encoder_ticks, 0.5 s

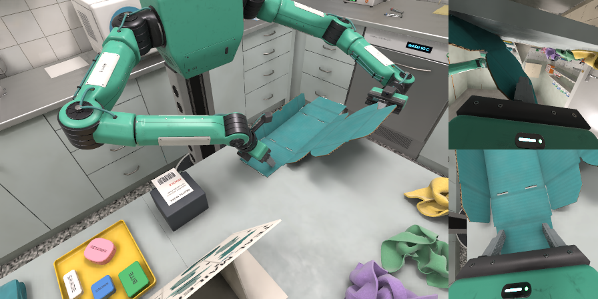R joints 77 41 -96 104 -83 54 -41, 535 -74 18, -7 50 -87, 99 14 0, 81. L joints 51 52 -63 71 -19 63 -101, 676 274 97, 19 -98 -7, 98 19 0, 0. Torso joints 651. Camera 997 -460 625, -64 35 -68, 55 83 -10
2927,2514,951,3231,1099,2661,1577,81,2632,2638,1334,2851,1834,2769,894,0,651

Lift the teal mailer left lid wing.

2920,2508,944,3223,1092,2658,1575,82,2610,2746,1353,3045,1842,2709,944,0,650
